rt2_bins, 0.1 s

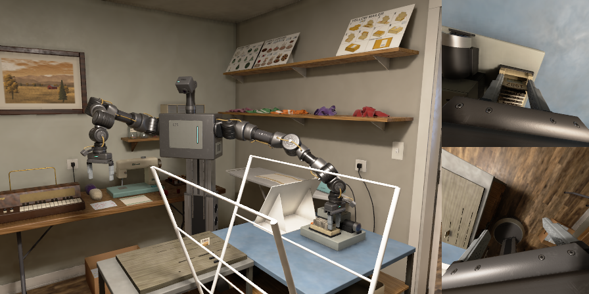R 580 -255 1146, 0 0 -100, 0 -100 0, 110. L 235 844 899, 0 -1 -100, 79 -61 0, 49. Base. Camera 1836 760 1502, -94 -30 -14, -30 95 0

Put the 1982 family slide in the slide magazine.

0 128 128 128 128 128 128 0 128 128 128 128 128 128 106 128 128 128
